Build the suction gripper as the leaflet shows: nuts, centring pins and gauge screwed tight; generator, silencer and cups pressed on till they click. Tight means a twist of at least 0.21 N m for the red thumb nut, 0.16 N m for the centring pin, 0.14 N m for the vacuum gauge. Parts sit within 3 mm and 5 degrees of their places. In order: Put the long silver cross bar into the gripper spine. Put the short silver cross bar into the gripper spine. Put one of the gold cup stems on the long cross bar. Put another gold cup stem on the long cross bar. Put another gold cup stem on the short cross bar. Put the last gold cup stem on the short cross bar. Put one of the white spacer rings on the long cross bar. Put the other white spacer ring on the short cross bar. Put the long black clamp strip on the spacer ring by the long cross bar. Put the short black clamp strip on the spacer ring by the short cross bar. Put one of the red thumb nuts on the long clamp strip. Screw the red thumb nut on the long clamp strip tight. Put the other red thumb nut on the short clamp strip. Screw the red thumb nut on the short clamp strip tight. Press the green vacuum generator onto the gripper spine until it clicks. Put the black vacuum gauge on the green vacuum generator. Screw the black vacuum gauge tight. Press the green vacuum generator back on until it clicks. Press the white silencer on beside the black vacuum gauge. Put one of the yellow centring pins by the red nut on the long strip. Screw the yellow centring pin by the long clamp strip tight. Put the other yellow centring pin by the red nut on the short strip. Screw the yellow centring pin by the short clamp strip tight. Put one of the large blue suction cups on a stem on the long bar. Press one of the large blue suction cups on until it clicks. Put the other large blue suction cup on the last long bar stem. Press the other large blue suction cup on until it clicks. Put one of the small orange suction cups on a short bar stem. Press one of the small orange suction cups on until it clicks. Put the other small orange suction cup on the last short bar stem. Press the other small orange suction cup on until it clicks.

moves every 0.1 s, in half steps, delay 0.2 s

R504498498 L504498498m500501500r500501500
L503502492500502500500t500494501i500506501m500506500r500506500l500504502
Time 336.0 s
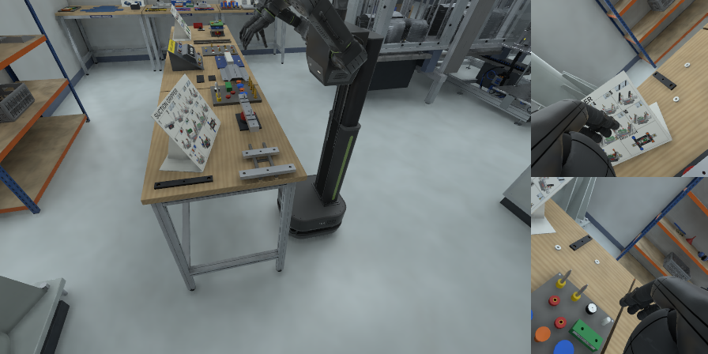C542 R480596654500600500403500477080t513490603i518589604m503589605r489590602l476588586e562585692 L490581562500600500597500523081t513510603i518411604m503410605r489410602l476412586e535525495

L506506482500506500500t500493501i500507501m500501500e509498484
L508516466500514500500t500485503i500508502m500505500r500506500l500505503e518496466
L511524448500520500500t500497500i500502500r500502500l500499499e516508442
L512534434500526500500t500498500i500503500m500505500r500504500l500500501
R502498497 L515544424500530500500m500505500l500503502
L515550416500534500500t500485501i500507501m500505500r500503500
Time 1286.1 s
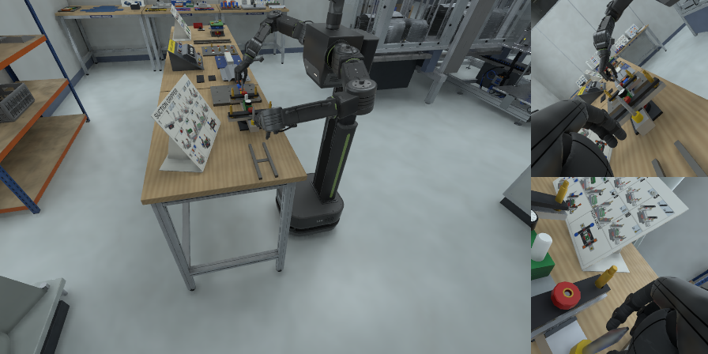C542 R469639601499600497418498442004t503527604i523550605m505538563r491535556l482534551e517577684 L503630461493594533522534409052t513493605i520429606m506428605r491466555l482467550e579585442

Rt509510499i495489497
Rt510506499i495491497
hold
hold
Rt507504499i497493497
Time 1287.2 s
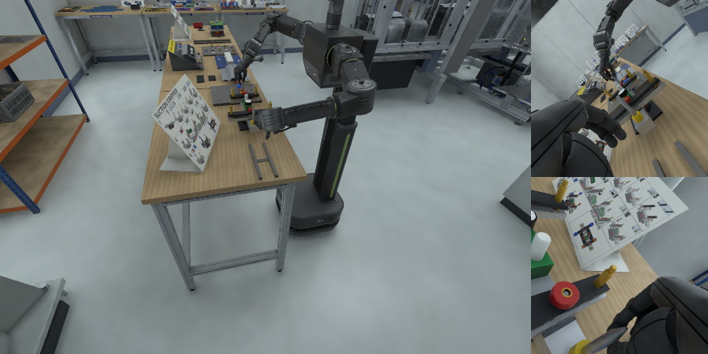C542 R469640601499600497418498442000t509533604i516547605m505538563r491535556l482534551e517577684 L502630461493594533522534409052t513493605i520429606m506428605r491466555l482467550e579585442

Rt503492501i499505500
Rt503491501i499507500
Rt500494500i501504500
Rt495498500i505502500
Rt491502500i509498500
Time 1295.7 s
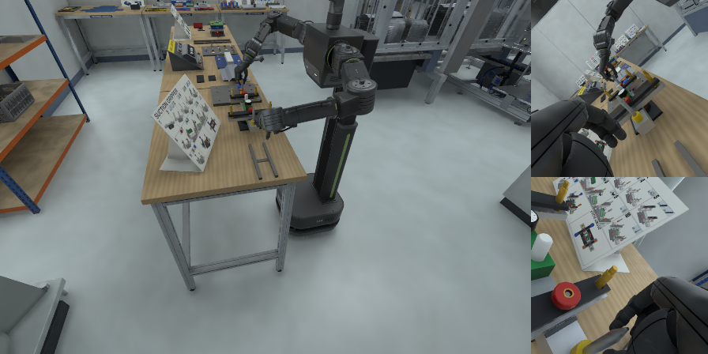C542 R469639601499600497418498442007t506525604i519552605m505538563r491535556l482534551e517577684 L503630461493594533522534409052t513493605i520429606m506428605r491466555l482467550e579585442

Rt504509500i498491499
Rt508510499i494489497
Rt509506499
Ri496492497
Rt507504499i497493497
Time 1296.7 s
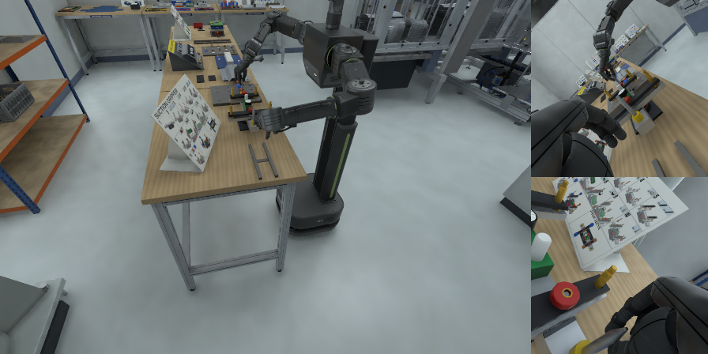C542 R469639601499600497418497442000t508534604i516548605m505538563r491535556l482534551e517577684 L502630461493594533522534409052t513493605i520429606m506428605r491466555l482467550e579585442

hold
Rt504495501i499502501
Rt503492501i498505500
R507498498t503490501i498506500
Rt501494500i501504499
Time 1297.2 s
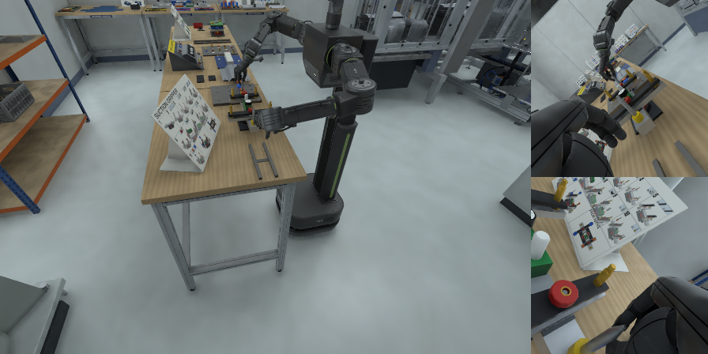C542 R469639601499600497418498442001t511530604i514549606m505538563r491535556l482534551e517577684 L502630462493594533522534409052t513493605i520429606m506428605r491466555l482467550e579585442

Rt495498500i505502500
Rt491502500i509498500
Rt489505500i509495500
Rt494506500i506494500
Rt500508499i500493499
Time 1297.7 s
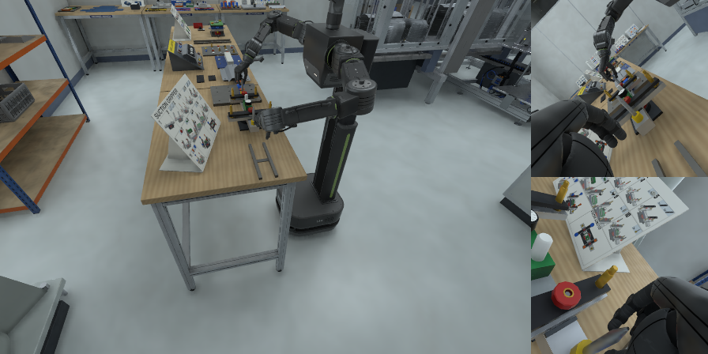C542 R469639601499600497418498442005t505526604i521551605m505538563r491535556l482534551e517577684 L503630461493594533522534409052t513493605i520429606m506428605r491466555l482467550e579585442

Rt507510499i496491498
Rt509510499i495489497
Rt508505500i495492498
hold
Rt506503499i496493497
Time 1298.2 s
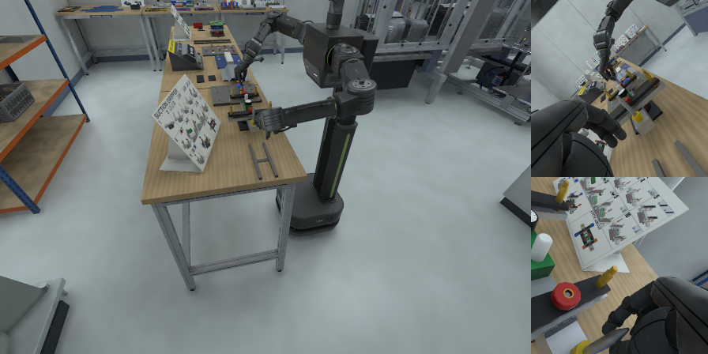C542 R469639601499600496418498442000t507535604i521546606m505538563r491535556l482534551e517577684 L503630461493594533522534409052t513493605i520429606m506428605r491466555l482467550e579585442

Rt507503498
Rt507504498i497492496
Rt507504497i497492496
Rt507505498
Rt507505498
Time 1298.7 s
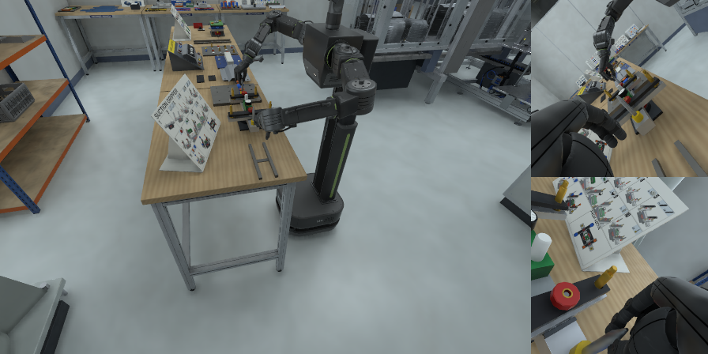C542 R469639601499600497418497442000t509534603i516547605m505538563r491535556l482534551e517577684 L502630461493594533522534409052t513493605i520429606m506428605r491466555l482467550e579585442

hold
Rt503493501i498503500
Rt503490501i498506500
R506498499t502490501i499506500
Rt497495500i503503500
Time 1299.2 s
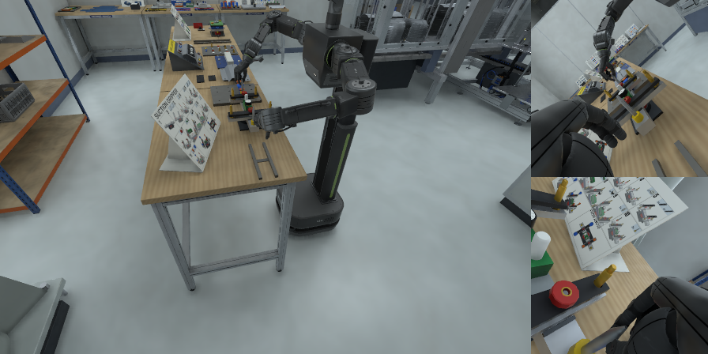C542 R469639601499600497418498442001t512530604i513550605m505538563r491535556l482534551e517577684 L502630461493594533522534409052t513493605i520429606m506428605r491466555l482467550e579585442

Rt492500500i508500500
Rt490504500i510496500
Rt492506500i507495500
Rt498507500i502493499
Rt504509500i497491499
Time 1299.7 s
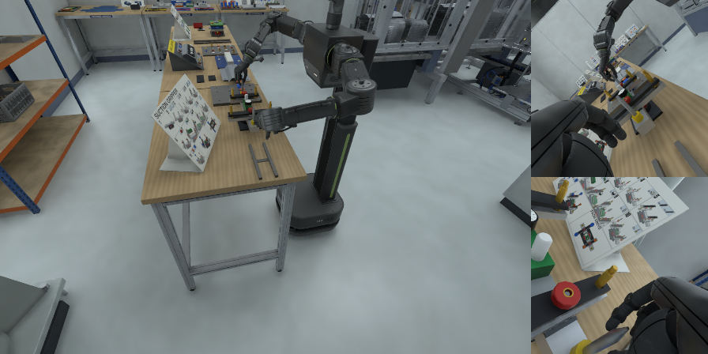C542 R469640601500600497418498442003t503528604i523550605m505538563r491535556l482534551e517577684 L502630461493594533522534409052t513493605i520429606m506428605r491466555l482467550e579585442

Rt509510499i495489497
Rt509506500i495492498
hold
Rt507504499
Rt508504498i497493497
